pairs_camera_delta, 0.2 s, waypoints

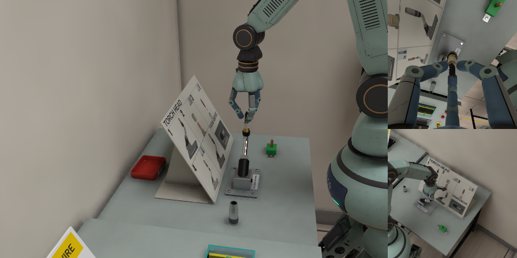R 167 -44 1213, 4 90 44, 94 12 -31, 18, tips 0 -17 146, 15 8 146, -15 9 147. Base. Camera 722, -4 -90 -44

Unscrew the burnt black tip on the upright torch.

rotation rx=+0.0 ry=-0.1 rz=-0.1 grip=-1 thumb thumb_x=+0 thumb_y=+2 thumb_z=+0 index index_x=-2 index_y=-1 index_z=+0 middle middle_x=+2 middle_y=-1 middle_z=+0 | base forward=+0 left=+0 turn_left=+0.0
